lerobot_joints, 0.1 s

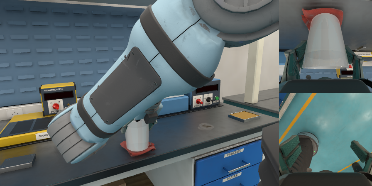R joints 68 21 46 9 -115 -16, 522 -387 160, 0 0 -100, 0 -100 0, 120. L joints -2 52 122 17 -94 -112, 377 476 87, 42 49 -77, -76 65 0, 86. Torso joints 323. Camera -171 233 339, 90 37 -21, 37 -93 -4
{"right_j1.pos": 68.1, "right_j2.pos": 21.5, "right_j3.pos": 45.8, "right_j4.pos": 8.7, "right_j5.pos": -115.1, "right_j6.pos": -16.4, "right_grip.pos": 100, "left_j1.pos": -2.3, "left_j2.pos": 52.2, "left_j3.pos": 121.9, "left_j4.pos": 16.9, "left_j5.pos": -93.9, "left_j6.pos": -111.9, "left_grip.pos": 72, "t1.pos": 323.0}

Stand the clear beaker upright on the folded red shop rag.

{"right_j1.pos": 68.1, "right_j2.pos": 21.5, "right_j3.pos": 45.8, "right_j4.pos": 8.7, "right_j5.pos": -115.0, "right_j6.pos": -16.4, "right_grip.pos": 100, "left_j1.pos": -2.7, "left_j2.pos": 51.0, "left_j3.pos": 121.4, "left_j4.pos": 15.7, "left_j5.pos": -93.3, "left_j6.pos": -112.5, "left_grip.pos": 66, "t1.pos": 323.2}
